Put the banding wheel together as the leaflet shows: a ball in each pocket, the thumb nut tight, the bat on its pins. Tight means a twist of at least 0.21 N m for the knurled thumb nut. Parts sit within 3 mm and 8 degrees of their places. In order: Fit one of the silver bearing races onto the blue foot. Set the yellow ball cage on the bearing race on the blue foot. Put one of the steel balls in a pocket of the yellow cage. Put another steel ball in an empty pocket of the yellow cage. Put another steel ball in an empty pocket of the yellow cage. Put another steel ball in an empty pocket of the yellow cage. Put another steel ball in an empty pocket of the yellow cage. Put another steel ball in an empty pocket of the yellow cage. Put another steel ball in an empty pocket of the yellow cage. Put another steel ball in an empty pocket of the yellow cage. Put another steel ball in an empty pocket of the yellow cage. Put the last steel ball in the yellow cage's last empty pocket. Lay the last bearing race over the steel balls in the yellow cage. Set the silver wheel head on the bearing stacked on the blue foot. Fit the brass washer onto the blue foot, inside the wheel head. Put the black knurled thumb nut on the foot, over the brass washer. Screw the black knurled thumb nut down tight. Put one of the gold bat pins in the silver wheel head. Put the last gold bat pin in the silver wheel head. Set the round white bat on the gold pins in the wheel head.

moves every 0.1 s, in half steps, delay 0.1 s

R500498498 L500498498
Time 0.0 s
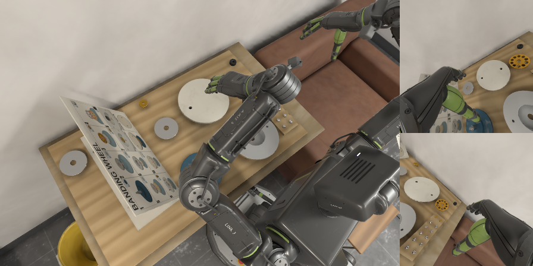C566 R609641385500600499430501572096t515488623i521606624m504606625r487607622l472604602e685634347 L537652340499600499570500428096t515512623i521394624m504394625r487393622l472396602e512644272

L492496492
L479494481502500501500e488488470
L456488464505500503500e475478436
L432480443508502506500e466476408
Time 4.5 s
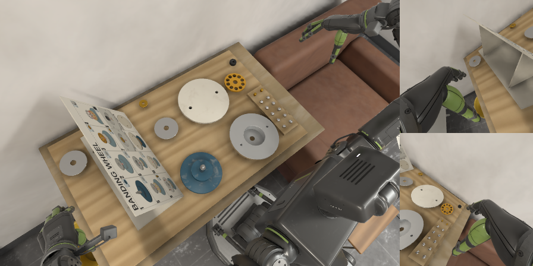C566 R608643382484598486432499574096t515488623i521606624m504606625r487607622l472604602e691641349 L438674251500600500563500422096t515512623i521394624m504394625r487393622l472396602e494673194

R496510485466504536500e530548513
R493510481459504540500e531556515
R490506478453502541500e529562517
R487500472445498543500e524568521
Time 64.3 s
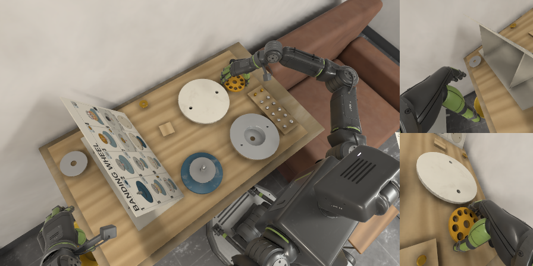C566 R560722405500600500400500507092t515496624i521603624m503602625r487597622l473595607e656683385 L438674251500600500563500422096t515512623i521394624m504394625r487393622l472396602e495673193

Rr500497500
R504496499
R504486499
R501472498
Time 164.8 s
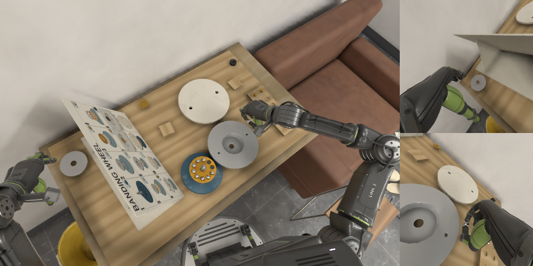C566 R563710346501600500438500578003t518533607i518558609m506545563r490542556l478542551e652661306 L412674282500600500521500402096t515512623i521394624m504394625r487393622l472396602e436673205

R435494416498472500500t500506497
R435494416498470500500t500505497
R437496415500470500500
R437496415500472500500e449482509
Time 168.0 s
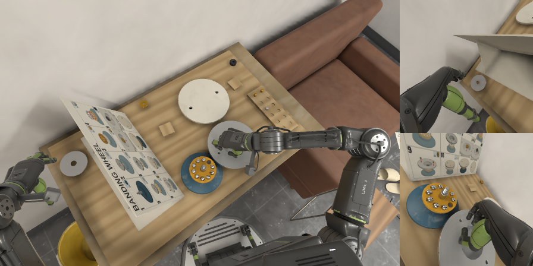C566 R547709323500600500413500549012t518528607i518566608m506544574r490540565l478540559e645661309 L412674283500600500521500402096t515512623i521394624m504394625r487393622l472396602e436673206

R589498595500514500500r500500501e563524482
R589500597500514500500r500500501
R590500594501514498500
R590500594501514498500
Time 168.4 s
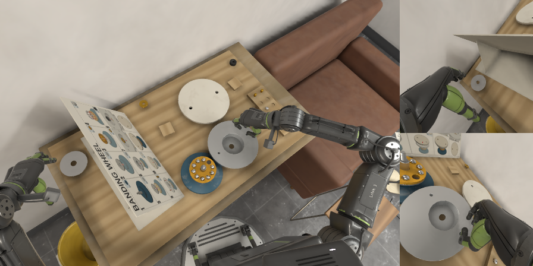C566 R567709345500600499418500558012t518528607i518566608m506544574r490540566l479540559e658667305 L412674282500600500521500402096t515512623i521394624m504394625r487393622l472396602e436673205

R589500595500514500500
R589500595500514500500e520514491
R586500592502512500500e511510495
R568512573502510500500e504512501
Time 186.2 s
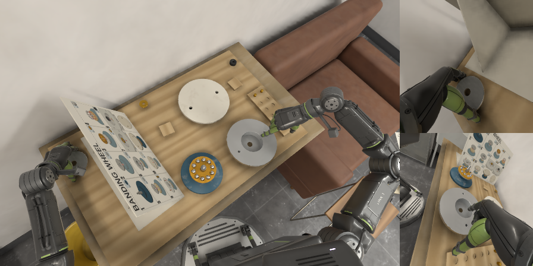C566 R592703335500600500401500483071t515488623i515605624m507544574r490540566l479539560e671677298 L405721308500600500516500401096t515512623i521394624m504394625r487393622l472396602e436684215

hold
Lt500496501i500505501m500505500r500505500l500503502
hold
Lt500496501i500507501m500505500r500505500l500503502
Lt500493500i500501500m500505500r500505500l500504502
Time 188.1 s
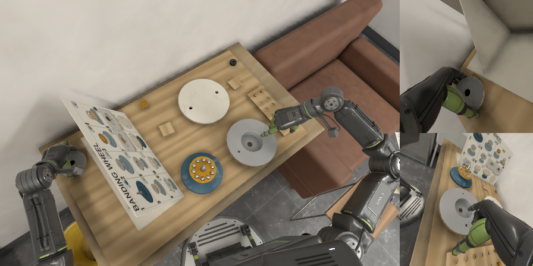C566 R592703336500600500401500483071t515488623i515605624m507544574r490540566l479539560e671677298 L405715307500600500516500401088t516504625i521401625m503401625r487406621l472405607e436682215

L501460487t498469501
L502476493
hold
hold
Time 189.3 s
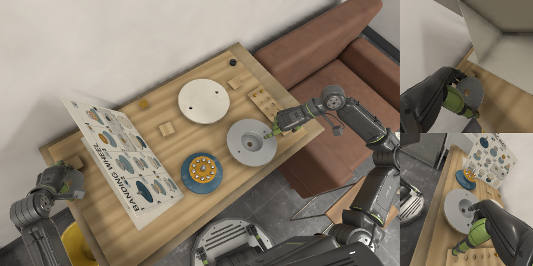C566 R598703334500600500405500469071t515488623i515605624m507544574r490540566l479539560e680677307 L417708277500600500531500405088t514504625i521401625m503400625r487405621l472405607e457681195

B475448554
B477452550
B480458542
B484468533
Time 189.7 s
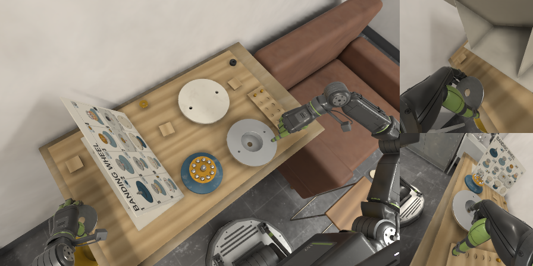C566 R602703334500600500411500455071t515488623i515605624m507544574r490540566l479539560e687677320 L431708251500600500544500410088t515504625i521401625m504401626r487406622l472405607e484681176

B490481521
B496493508
hold
hold
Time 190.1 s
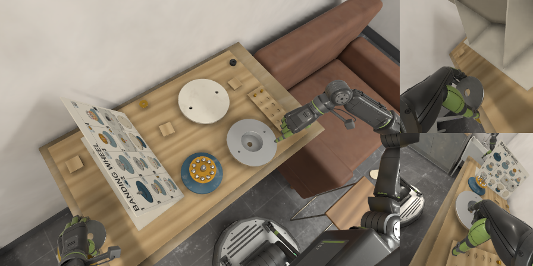C566 R602703334500600500412500453071t515488623i515605624m507544574r490540566l479539560e688677324 L434708247500600500546500411088t515504625i521401625m504401626r487406622l472405607e491681171

hold
R508498500500500500500
hold
R504498499
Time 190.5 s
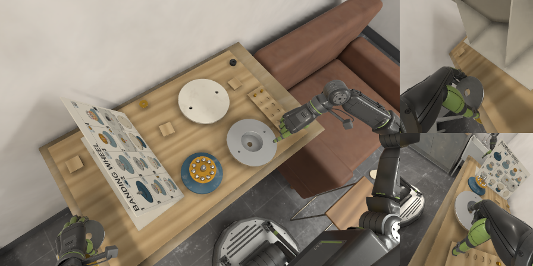C566 R602703334500600500412500453071t515488623i515605624m507544574r490540566l479539560e688677323 L434708247500600500546500411088t515504625i521401625m504401626r487406622l472405607e491681171

hold
hold
hold
L513492495500508500500
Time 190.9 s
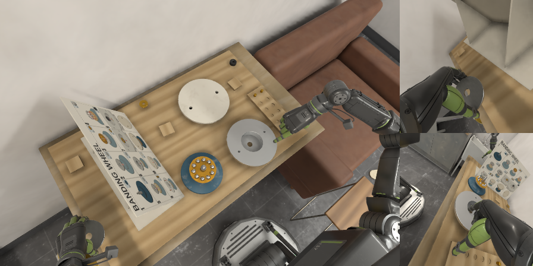C566 R602703334500600500412500453071t515488623i515605624m507544574r490540566l479539560e688677323 L433709247500600500546500411088t515504625i521401625m504401626r487406622l472405607e491681171

L526490487500516500500
L536490480500524502500
L545490476500532500500
L551488472500536500500
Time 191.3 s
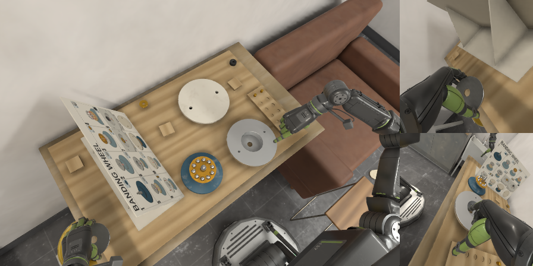C566 R602703334500600500412500453071t515488623i515605624m507544574r490540566l479539560e688677323 L440708243500600500529500404088t515504625i521401625m504401626r487406622l472405607e492682166

L551488474500538500500
L551488474500538500500
L551488474500536500500
L552486476500536500500
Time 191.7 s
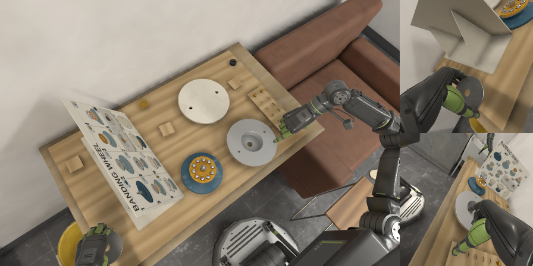C566 R602703334500600500412500453071t515488623i515605624m507544574r490540566l479539560e688677323 L451706237499600500502500400088t515504625i521401625m504401626r487406622l472405607e494683160

L554488478500538498500
L555488482500538498500
L556488486500534500500
L563486488500530500500
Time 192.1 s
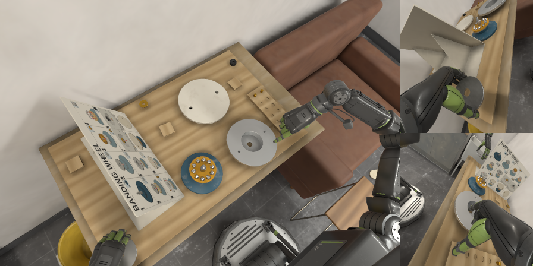C566 R602703334500600500412500453071t515488623i515605624m507544574r490540566l479539560e688677323 L463704233499600500474500403088t515504625i521401625m504401626r487406622l472405607e495684156

L574484491500526500500
L585480501500526500500
L593480509500526498500
L595478523500526498500
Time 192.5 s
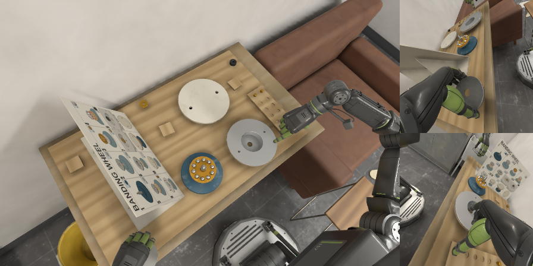C566 R602703334500600500412500453071t515488623i515605624m507544574r490540566l479539560e688677323 L480701233500600500455500411088t515504625i521401625m504401626r487406622l472405607e497684153

L593478534500522500500
L586478546500506500500e491488523
L578476554500488498500e491482523
L572476562500482498500
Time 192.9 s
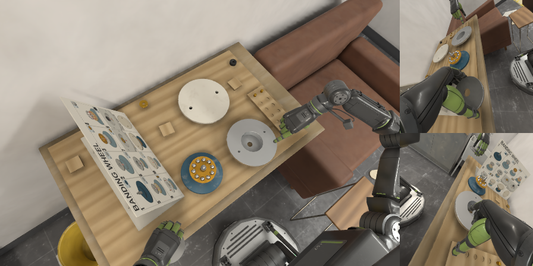C566 R602703334500600500412500453071t515488623i515605624m507544574r490540566l479539560e688677323 L501697244500600499452499412088t515504625i521401625m504401626r487406622l472405607e495682158

L567478569502480500500
L563480575502480500500
L559480576502480500500
L549482576502480500500i498518502r502504500
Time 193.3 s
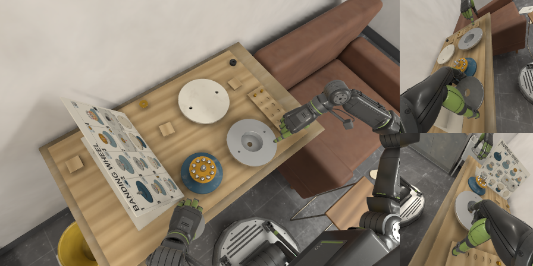C566 R602703334500600500412500453071t515488623i515605624m507544574r490540566l479539560e688677323 L514693261500600500466500406088t515504625i521401625m504401626r487406622l472405607e492677171

L541486578502482500500
L530490577500484500500
L522492577500484500500e502472570
L516494577502484500500
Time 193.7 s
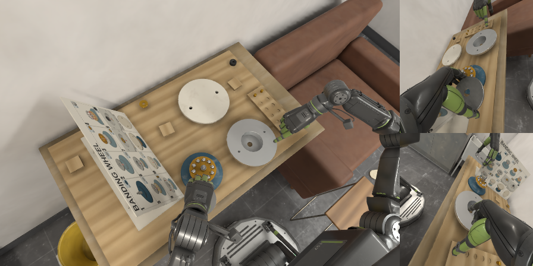C566 R602703335500600500412500453071t515488623i515605624m507544574r490540566l479539560e688677323 L520692277500600499476499403088t515504625i521402626m504401626r488405622l472405607e491672187

L511496576502484500500
L507498577500484500500
L505498575500484502500
L505504567502486501500
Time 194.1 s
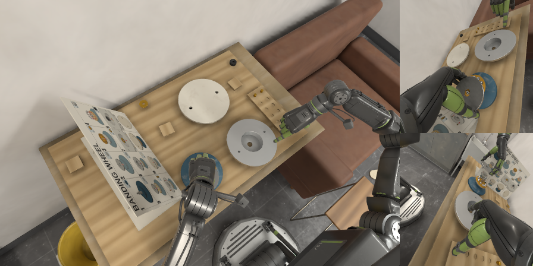C566 R602703335500600500412500453071t515488623i515605624m507544574r490540566l479539560e688677323 L522692294500600499488499401088t515504625i521402626m504401626r488405622l472405607e493668203

L506510554502490501500
L504516530502494500500
L500518508
L500510498
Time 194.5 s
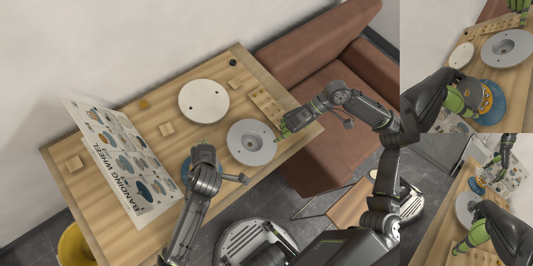C566 R602703335500600500412500453071t515488623i515605624m507544574r490540566l479539560e688677323 L523697302500600500494500400088t515504625i521402626m504401626r488405622l472405607e495669209

L499500496
hold
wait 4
L499496496
Le501492496
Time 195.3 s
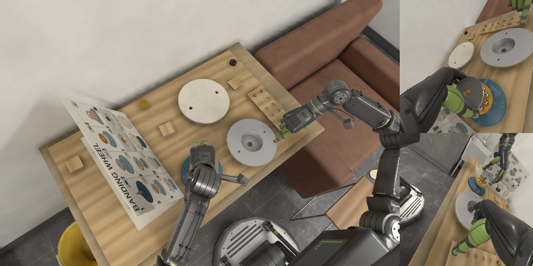C566 R602703335500600500412500453071t515488623i515605624m507544574r490540566l479539560e688677323 L523697302500600500493500400088t515504625i521402626m504401626r488405622l472405607e494669209

L499498496
hold
hold
L505498495
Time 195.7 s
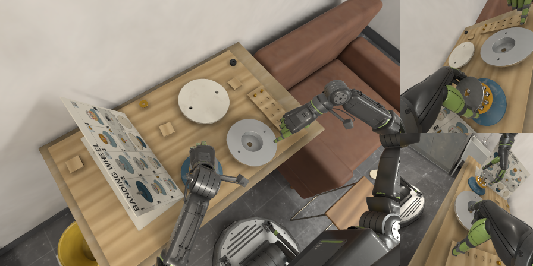C566 R602703335500600500412500453071t515488623i515605624m507544574r490540566l479539560e688677323 L522697302500600500493500400088t515504625i521402626m504401626r488405622l472405607e494668208

L507500494
L505506495
L501510496
L500512498
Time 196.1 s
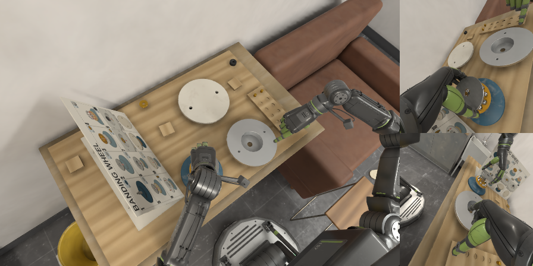C566 R602703335500600500412500453071t515488623i515605624m507544574r490540566l479539560e688677323 L523699301500600500493500400088t515504625i521402626m504401626r488405622l472405607e494669208

L501512498
L501506498
hold
hold
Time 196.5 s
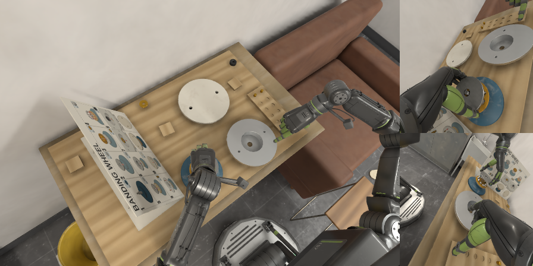C566 R602703335500600500412500453071t515488623i515605624m507544574r490540566l479539560e688677323 L523701301500600500493500400088t515504625i521402626m504401626r488405622l472405607e494670208

hold
L500498498
L500504498
L500506498
L500506498
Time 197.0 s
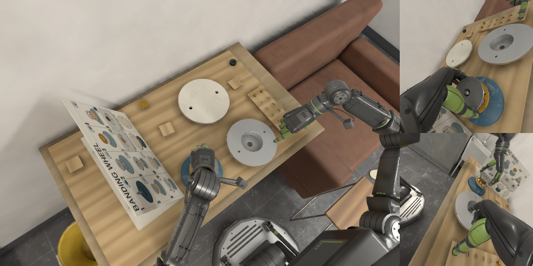C566 R602703335500600500412500453071t515488623i515605624m507544574r490540566l479539560e688677323 L523703301500600500493500400088t515504625i521402626m504401626r488405622l472405607e494671208

L500504498
L500504498
L500504498t500471501m502509500r501505501
L501504498
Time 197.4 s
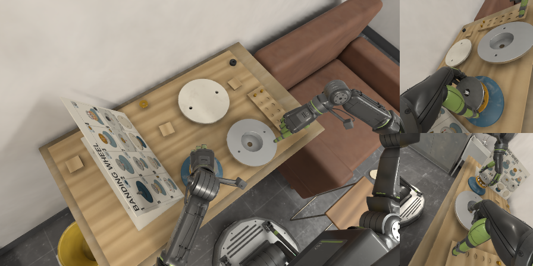C566 R602703335500600500412500453071t515488623i515605624m507544574r490540566l479539560e688677323 L523704301500600500493500400088t515504625i521402626m504401626r488405622l472405607e493672208

L501504498
L501506498
L501508498r501504500
L501506498
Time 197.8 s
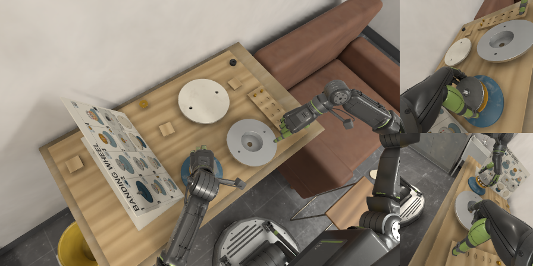C566 R602703335500600500412500453071t515488623i515605624m507544574r490540566l479539560e688677323 L523706302500600500493500400088t515504625i521402626m505401626r488405622l472405607e493673208

L501504498
L501504498
L501502498
L501500496
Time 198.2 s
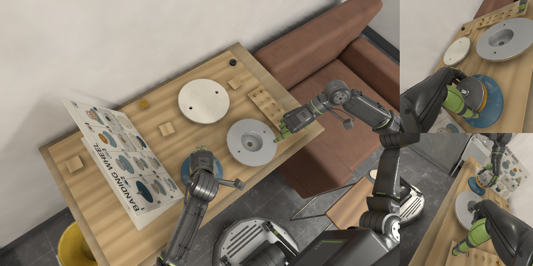C566 R602703335500600500412500453071t515488623i515605624m507544574r490540566l479539560e688677323 L523708302500600500493500400088t515504625i521402626m505401626r488405622l472405607e493673207

Lt502471501m500509500
L501498498
hold
hold
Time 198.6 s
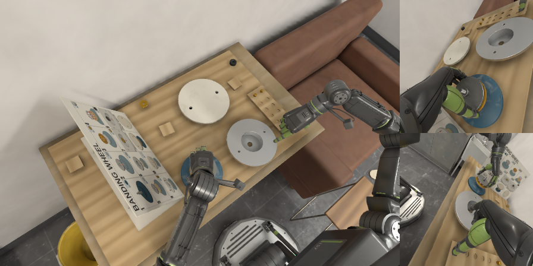C566 R602703335500600500412500453071t515488623i515605624m507544574r490540566l479539560e688677323 L523708301500600500493500400088t515504625i521402626m504400626r488405622l472405607e493674207

R494500508494514501500 L501498498t501478502i498513502m501507500r501504500l501501501
R488502518486528502500 Lt500493501i499504501m500502500r500501500l500500501
R483504523482538501500 Lt500501500i500499500m500499500r500499500l500499500
R482504525480542501500 L501494498t500503500i500497500m500497500r500497500l500497499
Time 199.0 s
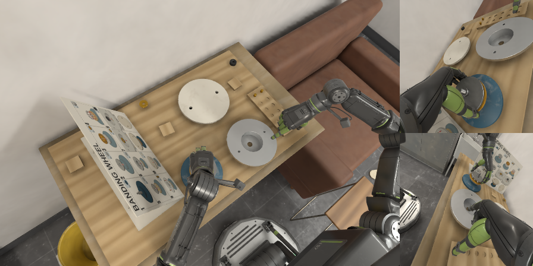C566 R600704338499600491405496470071t515488623i515605624m507544574r490540566l479539560e688678324 L523708301500600500493500400090t515506624i521400625m504399625r487404622l472405607e493674207

R480504528478544504500 L501484498t500504499i500496499m500495500r500495500l500494497
R480504528478544504500 L500474498t501505499i500495499m500495500r501492500l500489494
R482504527478544502500 L500468498r500493500
R482504525478544502500e500498500 L504468501500496500500r500494500l499494497
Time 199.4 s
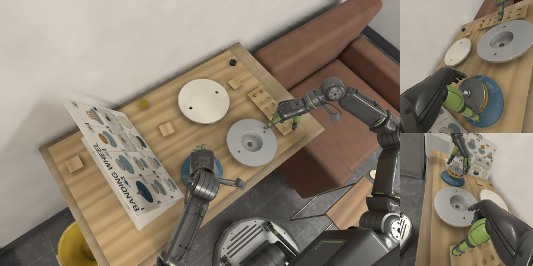C566 R595705344490596473401493509072t515488623i515605624m507544574r490540566l479539560e688679324 L523703302500600500494500400096t515511623i521396625m504394626r488395622l472395602e493672208

R480504526480544503500e500496500 L518476514504482493500
R482504527480546503500e500496500 L530484527508466483500l500501501
R482504527480544501500 L537492530511458479500
R482504525480544501500 L540498529511456479500e510488522
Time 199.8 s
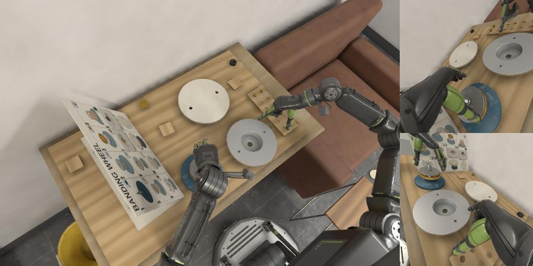C566 R591706350480591464408495539072t515488623i515605624m507544574r490540566l479539560e688678324 L529700307510599506516504401096t515512623i521396625m504394626r487393622l472395602e495669212

R483504521482540503500 L546500525511454479500
R488502516484532502500 L548500519512454476500
R494500508490518502500 L550500510512454476500
R498498500498506500500 L552500501510454477500
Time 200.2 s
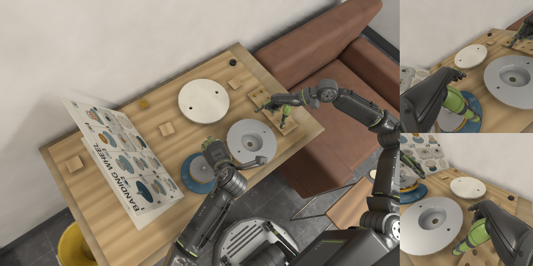C566 R587707354470586460420500560072t515488623i515605624m507544574r490540566l479539560e688678324 L540701312522595520549507413096t515512623i521396625m504394626r487393622l472396603e498667218

L553500490510454477500
L552502485513454478500
L549510481511458479500e518492528
L543520483508464482500
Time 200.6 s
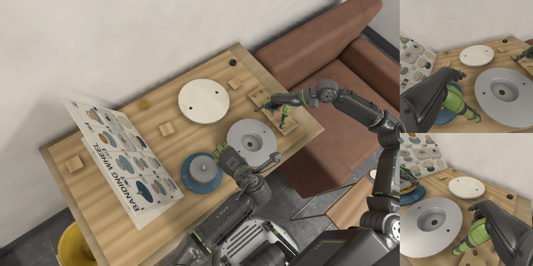C566 R588707354470587460420500560072t515488623i515605624m507544574r490540566l479539560e688678324 L552702310528589537576503435096t515512623i521396625m504394626r487393622l472396603e501666224

L526526487505478488500
L511530493501492496500
L501520496
hold
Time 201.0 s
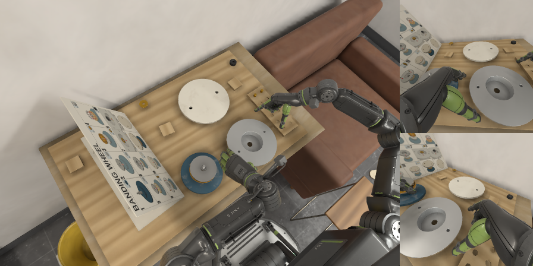C566 R588707354470587460420500560072t515488623i515605624m507544574r490540566l479539560e688678324 L556707309528587541583500443096t515512623i521396625m504394626r487393622l472396603e503668227

hold
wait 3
R497498497
hold
hold
